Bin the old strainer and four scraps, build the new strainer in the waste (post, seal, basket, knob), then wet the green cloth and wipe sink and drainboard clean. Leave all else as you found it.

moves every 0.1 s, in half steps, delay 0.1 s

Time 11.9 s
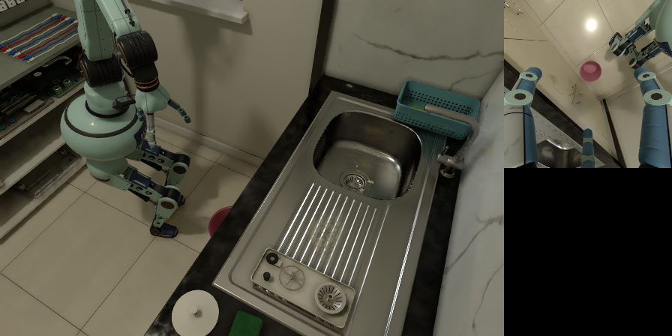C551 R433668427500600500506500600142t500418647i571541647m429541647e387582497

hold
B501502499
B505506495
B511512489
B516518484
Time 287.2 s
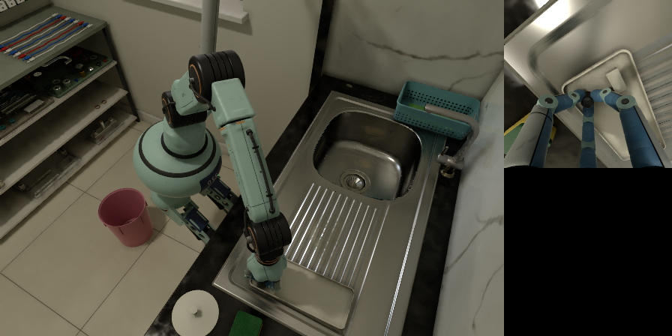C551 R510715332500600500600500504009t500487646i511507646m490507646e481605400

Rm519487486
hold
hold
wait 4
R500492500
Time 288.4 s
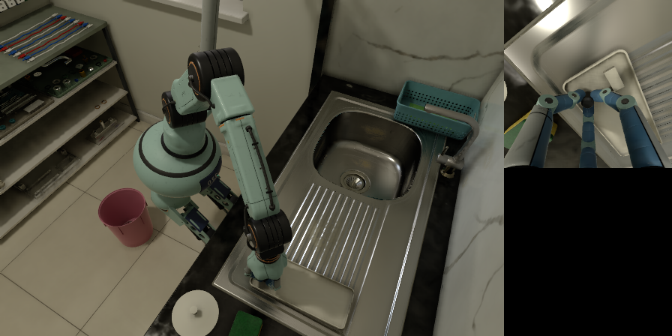C551 R510712332500600500600500504009t500487646i511507646m490506646e481604401

R501482497
R502482499
R500482500
R500488500
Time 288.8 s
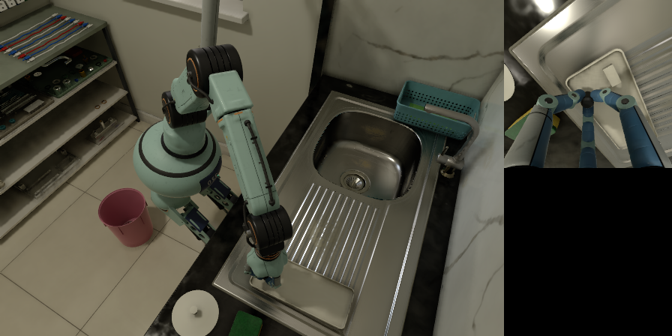C551 R510708332500600500600500504009t500487646i511507646m490506646e480603402

hold
hold
hold
R510482508
R521464522
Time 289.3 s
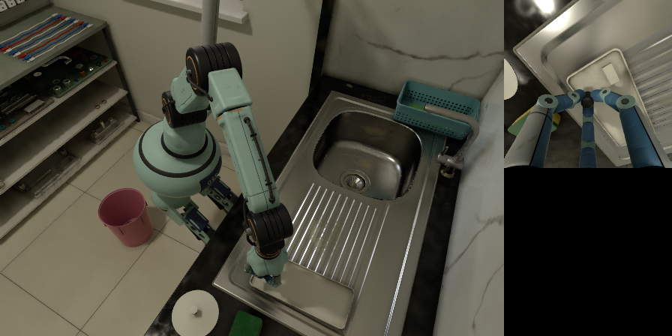C551 R510707332500600500600500504009t500487646i511507646m490506646e480602402

R536462544i482487487
R548472562
R557486573
R559498577
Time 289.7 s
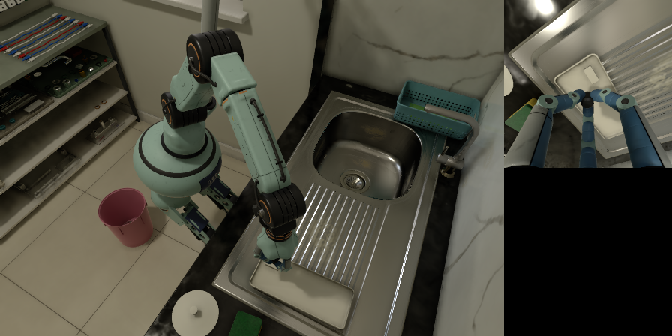C551 R517699341500600500600500504009t500487646i511506646m490506646e481598410

R557500578
R555500579t500517490m517486487
R555500579
R557500578
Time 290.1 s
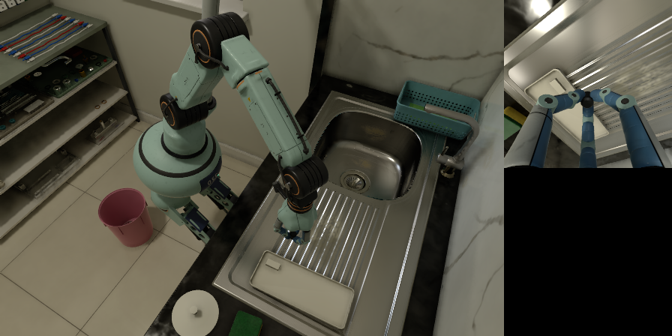C551 R530699358500600500600500504009t500486646i511506646m490506646e483594419

R557500578
R558500579
R557500578
R558502579
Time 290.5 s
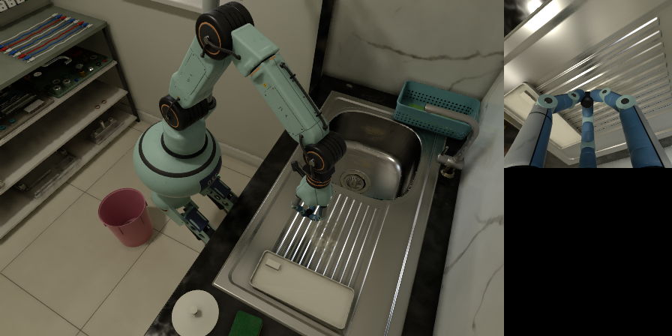C551 R542699376500600500600500504009t500486646i511506646m490506646e486593425

R559504581
R558504579i483487488m517486487
R556502576
R558500575
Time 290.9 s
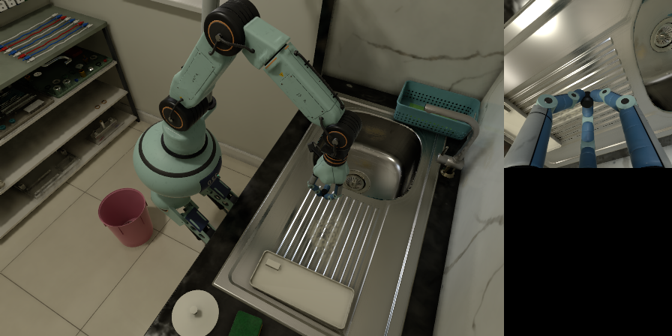C551 R555700394499600500600501504009t500486646i511506646m490505646e490593431

R558498575
R559498577
R558498579
R556500580
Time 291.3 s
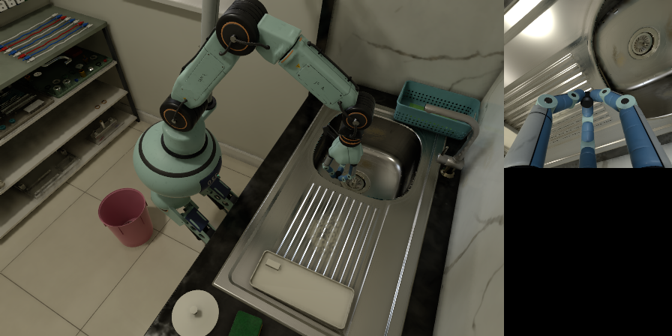C551 R568699411500600500600500504009t500486646i511506646m490505646e496595435

R556500580
R555504579
R558514575
R559528569
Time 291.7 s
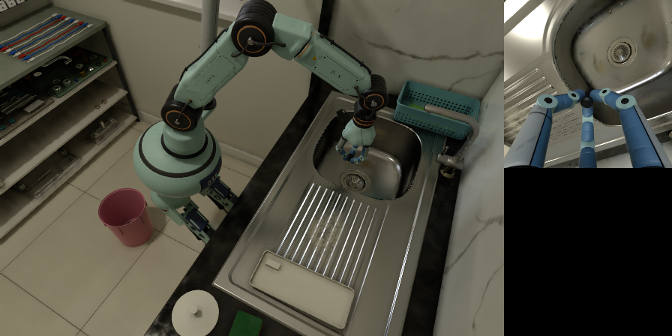C551 R581700429499600500600501504009t500486646i511506646m490505646e503600440

R556544564
R551556556
R544568548
R537576541
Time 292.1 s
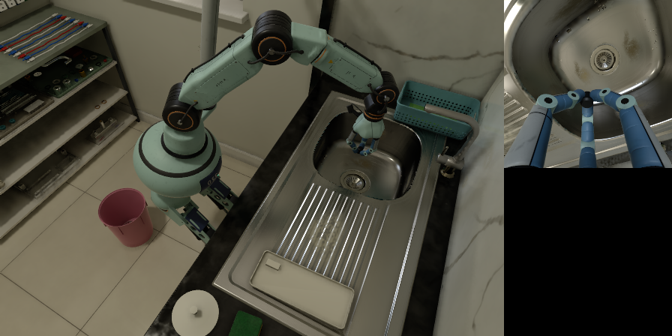C551 R593709443499600500600501504009t500486646i511506646m490505646e515610446

R534582536
R532586532
R525580525
R518576517
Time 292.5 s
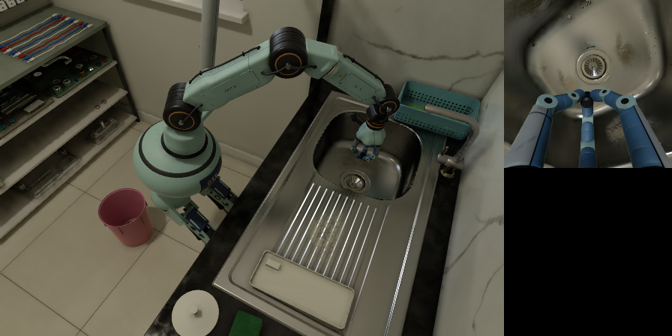C551 R601727452499600500600501504009t500486646i511506646m490505646e525622449

R510574508t500518489i484487489m516485487
R502574503
R501574502
R500572500
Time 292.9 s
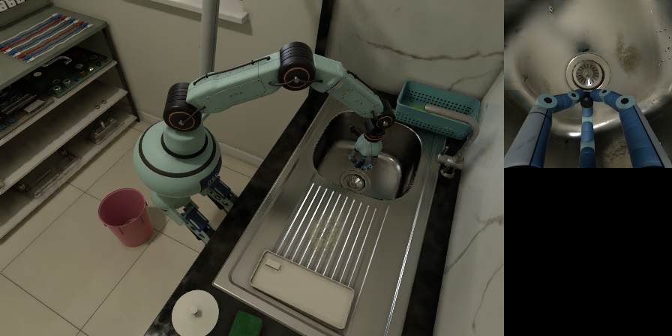C551 R603743454499600500600501504009t500486646i511506646m490505646e531633451

R500558500
R500540500
R500520500
hold
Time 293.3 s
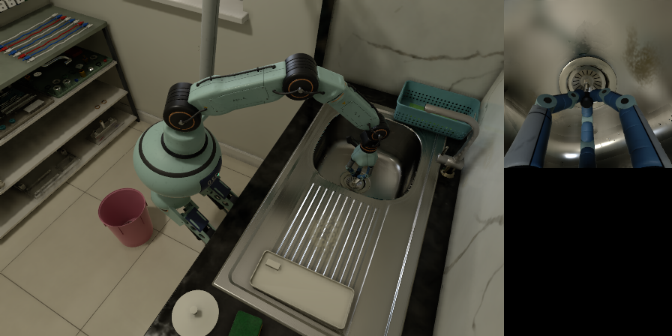C551 R603756454499600500600500504009t500486646i511505646m490505646e534642451

hold
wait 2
R500502500
R500506500
R500510500
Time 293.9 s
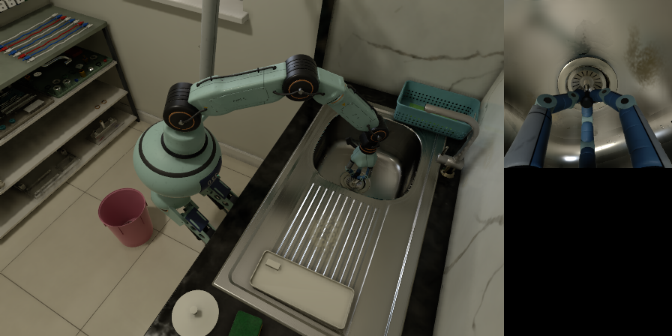C551 R603757454500600500600500504009t500486646i511505646m490505646e534642451

R500512500
R500510500
R499510498
R499508498
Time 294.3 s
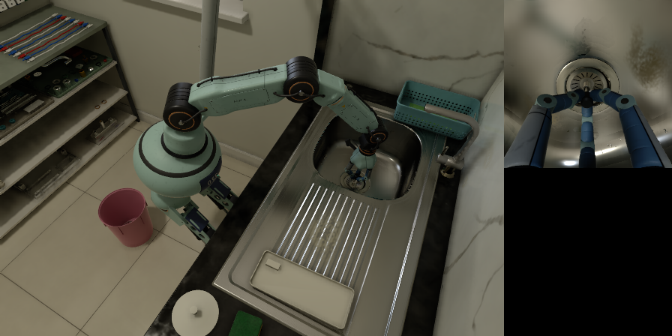C551 R603759454500600500600500504009t500486646i511505646m490505646e535644451

R500508500
R500508500
R500506500
R500504500
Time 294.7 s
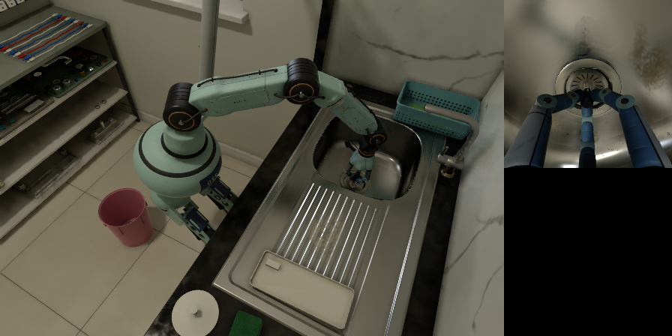C551 R603761454500600500600500504009t500486646i511505646m490505646e535645451

R500504500
Rt500519490i485487490m516486488
hold
hold
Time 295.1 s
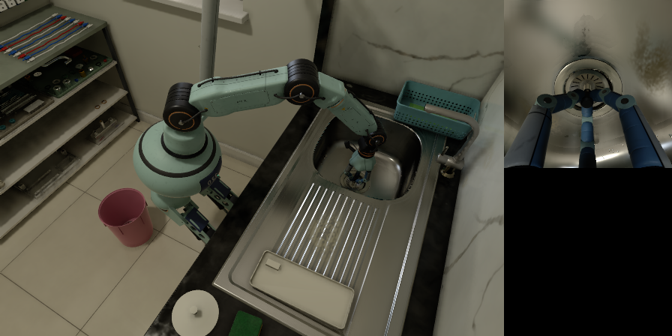C551 R603762454500600500600500504009t500486646i511505646m490505646e535645451

hold
hold
R500502500t500524485i479484484m521483483
Rt500525484i478484483m523483482
R500504500t500526484
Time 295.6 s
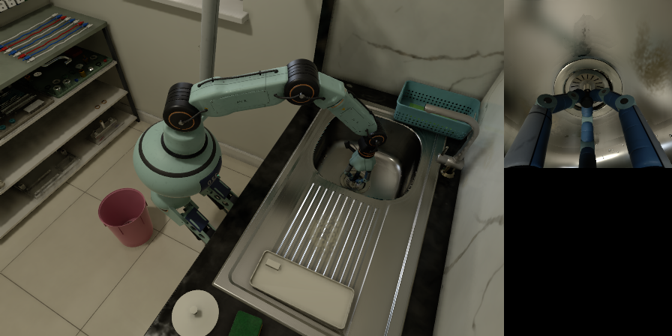C551 R603762454500600500600500504009t500486646i511505646m490504646e535645451

R500506500t500525485
R500506500
R500506500
R500506500
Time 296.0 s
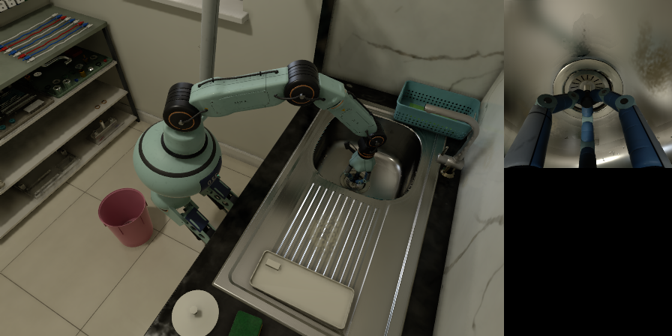C551 R603763454500600500600500504009t500486646i511505646m490505646e536646451

R500506500
R501504502
R501504502
hold
R500504500
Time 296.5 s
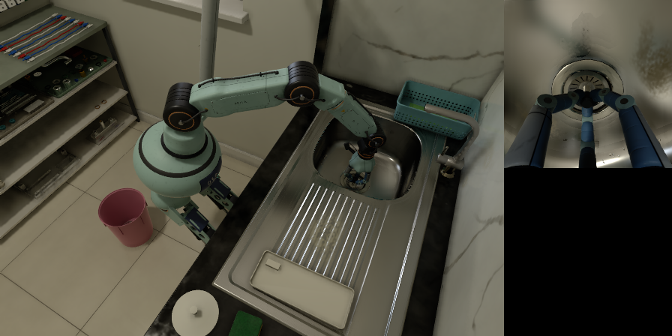C551 R603764454500600500600500504008t500486646i510505646m490505646e536647451

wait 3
R500506500
hold
R500508500
R500510500
R500512500
R500514500
R499514498t500525484m521482482
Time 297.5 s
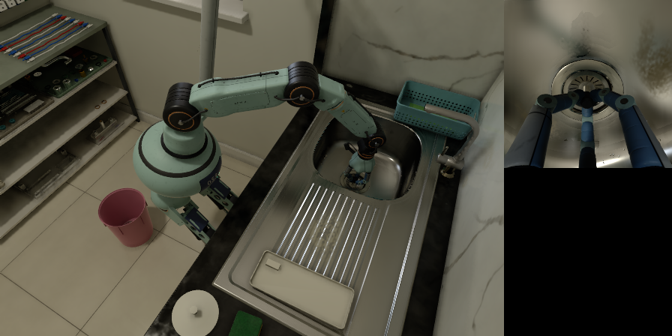C551 R604764454500600500600500504008t500486646i510505645m490505646e536647451

hold
hold
R500514500
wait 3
R499512498i480484484m520483484
R499508498
R499504498t500524485i480484485m519483484
R499500498
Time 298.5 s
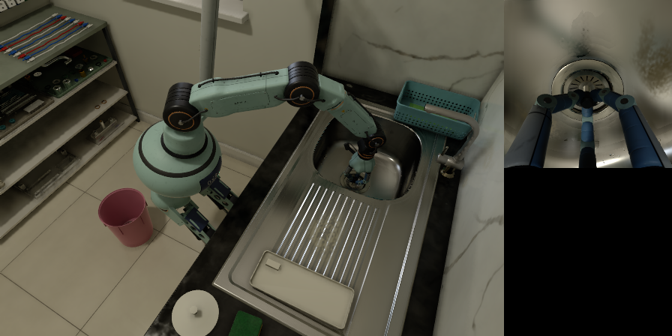C551 R603764454500600500600500504008t500486646i511505646m490505646e536647451

R500498500
R500494500
R500490500t500523486i481484485m519483485
R500490500
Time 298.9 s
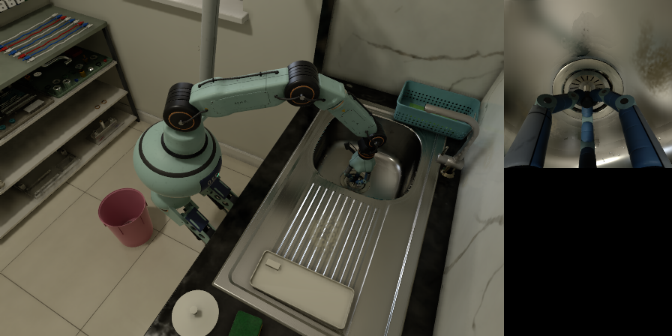C551 R603763454500600500600500504009t500486646i511505646m490505646e536647451

R500492500
hold
hold
R500498500
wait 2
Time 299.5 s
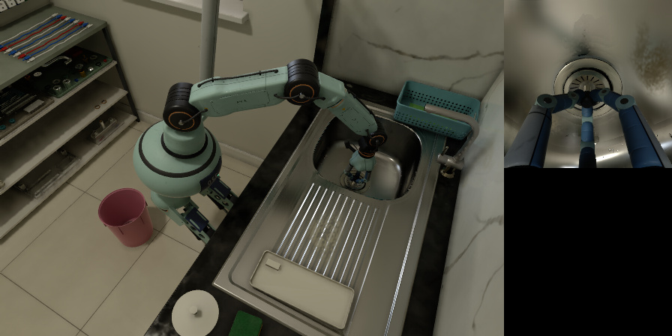C551 R603762454500600500600500504009t500486646i511505646m490505646e535645451

hold
R501504502
R501508502
R500508500
R499508498
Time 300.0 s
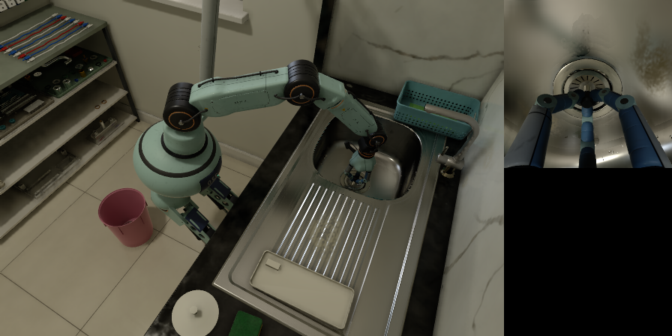C551 R604763454500600500600500504009t500486646i511505646m490505646e535646451

R500508500
R500508500
hold
hold
hold
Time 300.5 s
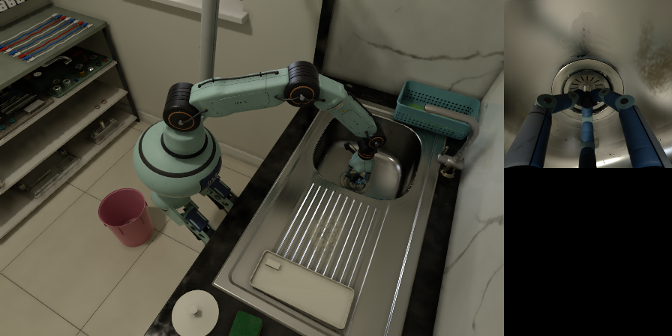C551 R604764454500600500600500504010t500485646i511506646m489505646e536647451

Rt500512494i490492494m510491494
Rt500501500i499500500m501500500
Rt500498500i502501500m498501500
Rt500496500i503502500m496502500
Rt500490500i510506500m489506500
Rt500488500i512507500m487508500
Rt500493500i509505500m491506500
Rt500498500i504503500m497503500
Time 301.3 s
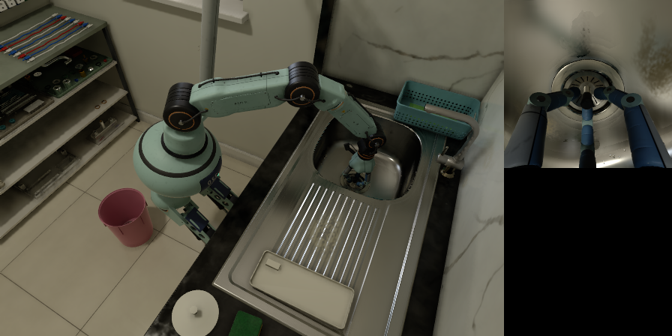C551 R603765454500600500600500504029t500476646i519510646m481510646e536647451

hold
hold
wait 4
R500482500
R503462501
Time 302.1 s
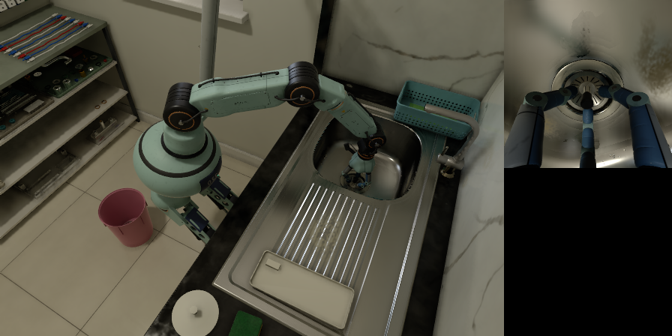C551 R603765454500600500600500504037t500474646i523513646m477513646e536647451

R501454502
R501454502
R498454501
R498456501
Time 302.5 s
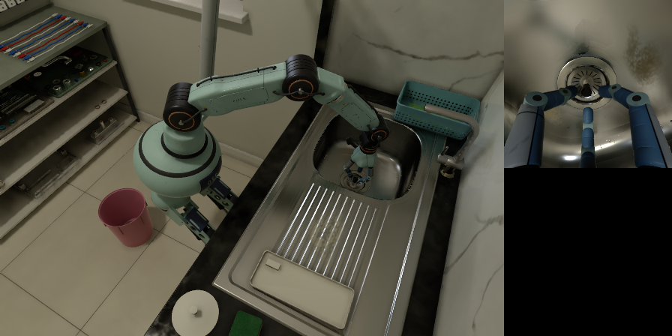C551 R604755454500600500600500504037t500474646i523513646m477513646e534641451

R498472501
hold
hold
hold
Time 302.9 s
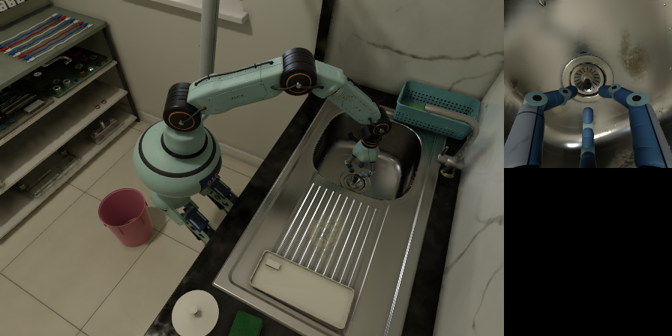C551 R603749455500600500600500504037t500474646i523513646m477513646e532637451

R501480497500496500500t500487500i511506500m489506500
R501456497500490500500t500480500i517510500m483510500
R501430497500484500500t500483500
R497414499498482501500i509505500
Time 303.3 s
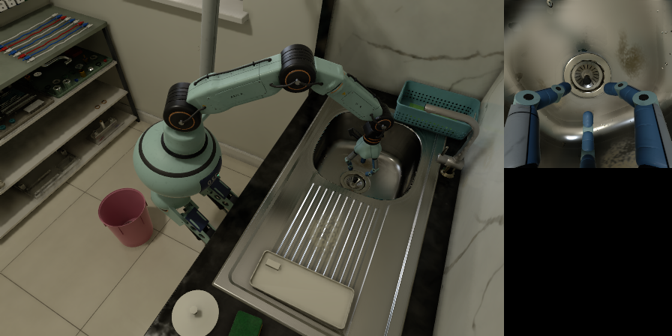C551 R603743454500600500600500509064t500459647i534520646m466520647e531634451

R497408499498482501500m496502500
R496410500500480500500
R491412494501480502500
R487414487501480502500
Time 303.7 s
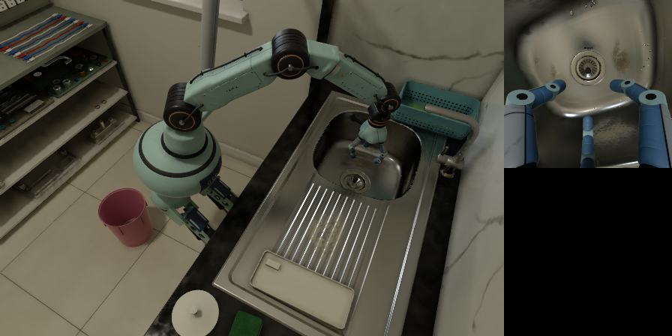C551 R603723454500600500597500524075t500454646i540523646m460523646e525623451

R486412481500480500500
R483412475500480500500
R476416468499482503500
R470422467499482503500
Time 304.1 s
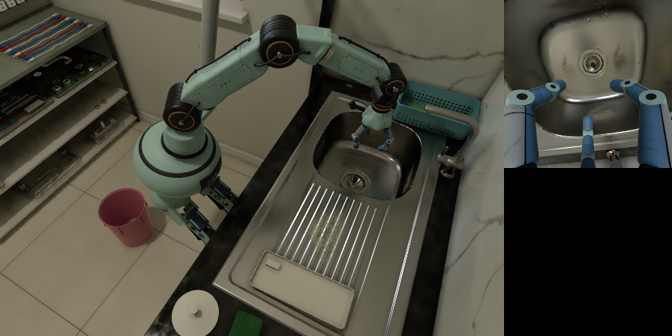C551 R599703449500600500592500538076t500454646i540523646m460523646e518613449

R469424465500482500500
R470428467500482500500
R475442475499486503500
R482460483499490503500
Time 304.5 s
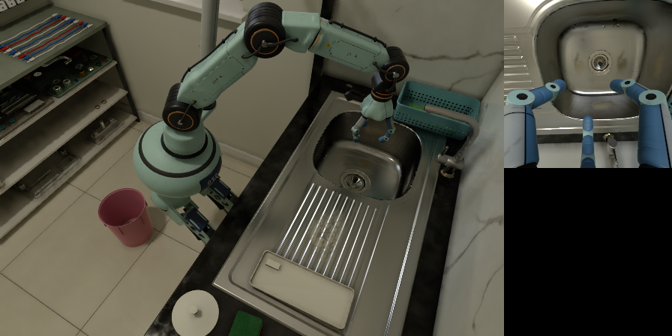C551 R592687442500600500586500551076t500454646i540523646m460523646e509603446

R491480489
hold
R500500500500500500500
hold
hold
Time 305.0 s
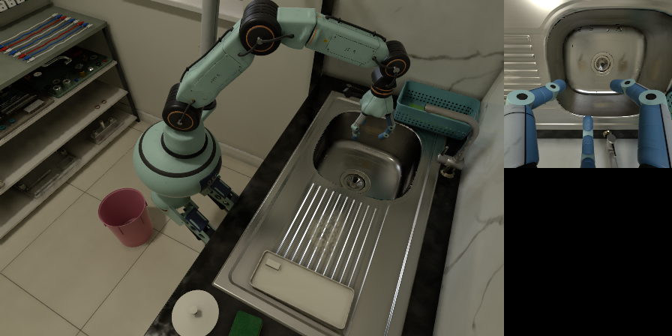C551 R591683440500600500585500553076t500454646i540523646m460523646e506601445

B500502500
B500505500
B500509500
B500513500
B500517500
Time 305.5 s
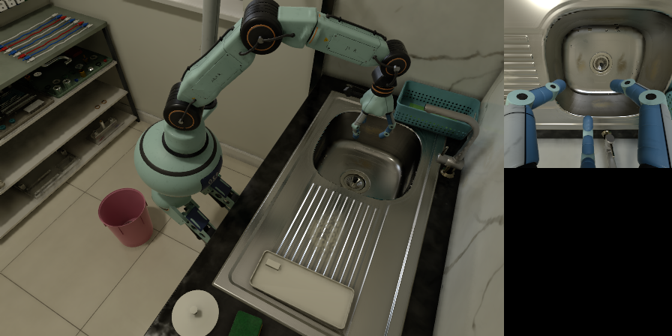C551 R591683442500600500585500553076t500454646i540523646m460523646e507601447

B500520500
B500523500
B500526500
B501528500
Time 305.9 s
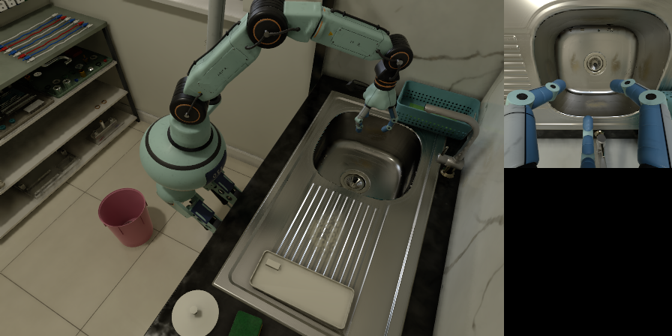C551 R595683449500600500585500553076t500454646i540523646m460523646e511601454

B501530500
B500533500
B500535501
B500537501
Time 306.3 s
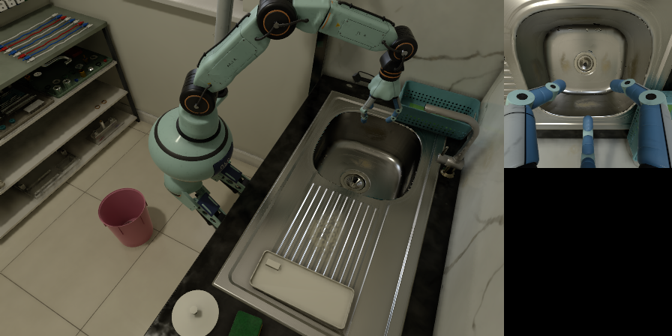C551 R602683461500600500585500553076t500454646i540523646m460523646e517601466

B500537500
B500538500
B501537500
B501538500
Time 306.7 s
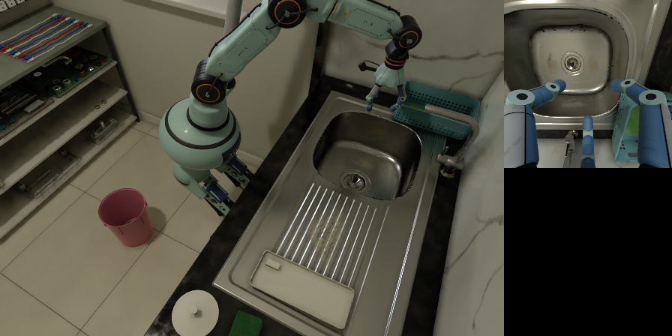C551 R610683476500600500584500554076t500454646i540523646m460523646e525601481

B500537500
B500536500
B500534500
B500533500
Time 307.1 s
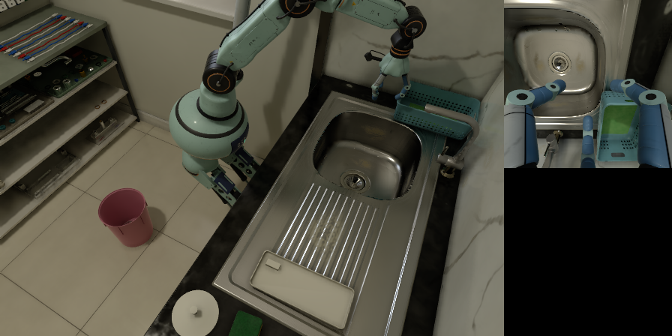C551 R617683491500600500584500554076t500454646i540523646m460523646e533601495

B500532500
B501529501
B501526501
B500523500
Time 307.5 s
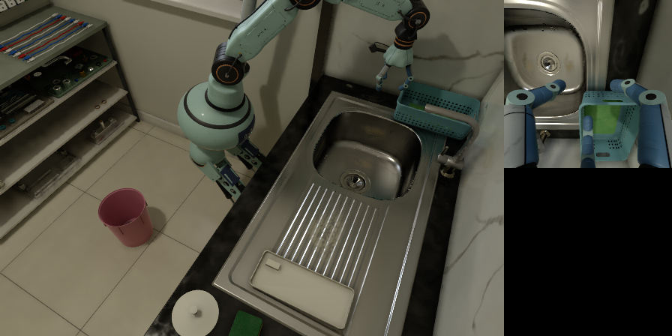C551 R624683503500600500584500554076t500454646i540523646m460523646e539601508

B500520500
B500517500
B500514500
B500510500
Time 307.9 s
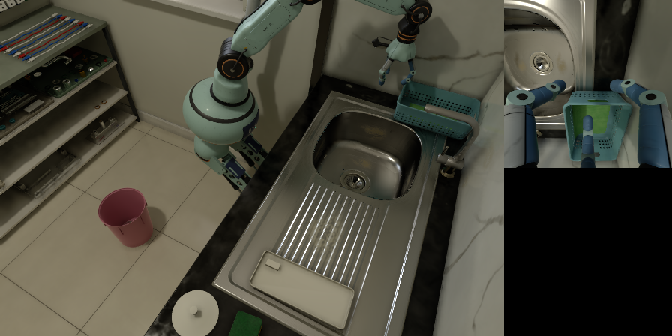C551 R628683511500600500584500554076t500454646i540523646m460523646e544601516

B500506500
hold
hold
hold
